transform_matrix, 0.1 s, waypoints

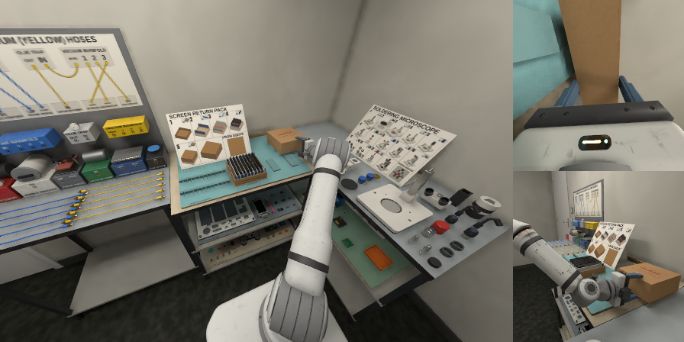R 759 -460 68, 98 4 -21, 21 1 98, 74. Base. Head -22 40. Camera 5 118 624, 71 -29 -64, -37 -93 0
matrix: -0.045 0.210 0.977 0.759 0.999 0.009 0.044 -0.460 0.000 0.978 -0.210 0.068; gripper: 0.074
base: 0.000 0.000 0.000
head: -0.382 0.698

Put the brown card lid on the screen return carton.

matrix: -0.044 0.206 0.978 0.758 0.999 0.009 0.043 -0.460 0.000 0.979 -0.206 0.070; gripper: 0.070
head: -0.374 0.699
